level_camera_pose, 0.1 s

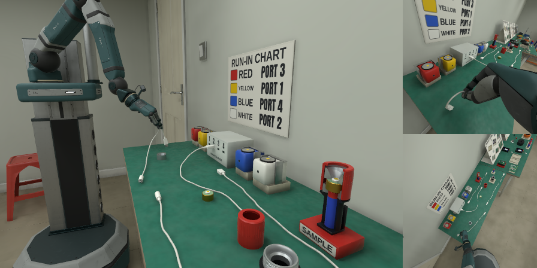R -179 162 924, 40 86 32, 62 0 -79, 0, tips 16 40 124, 18 50 125, 7 45 63. Base. Camera 1060, 0 21 98, 100 1 0
R455540481540586532562500421000t500500500i500500500m500500500 B500500500

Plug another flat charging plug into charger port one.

R458544478541586532561500421000t501516494i501486494m500499501
